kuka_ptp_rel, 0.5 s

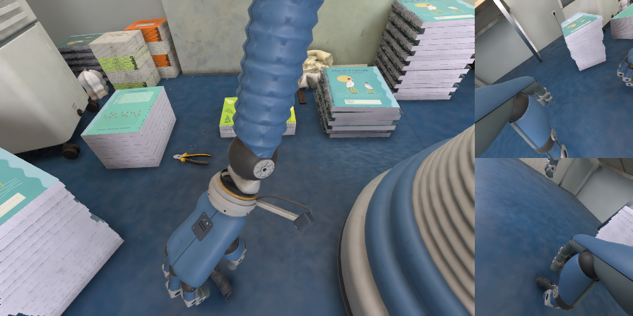R joints 55 -12 10 41 -29 17 -17, 569 35 59, 2 -4 -100, 70 72 -2, 58, tips 27 33 198, 37 117 200, 7 117 199, -22 117 194. L joints 85 33 10 99 -18 46 -19, 521 423 244, 0 0 -100, -100 0 0, 154, tips 26 17 196, 37 -167 198, 7 -168 200, -22 -169 194. Torso joints 6. Camera 438 179 599, 19 -67 -71, -98 -16 -11

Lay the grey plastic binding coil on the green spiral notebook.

R: PTP_REL {A1 -7.22, A2 0.97, A3 6.84, A4 -12.48, A5 -18.08, A6 -5.73, A7 9.87}
R: GRIP(44.5)
R: SET_thumb({thumb_x 0.2, thumb_y 8.5, thumb_z 0.6})
R: SET_index({index_x -0.1, index_y -9.1, index_z 0.0})
R: SET_middle({middle_x 0.0, middle_y -9.9, middle_z 0.0})
R: SET_ring({ring_x 0.0, ring_y -6.7, ring_z 0.0})
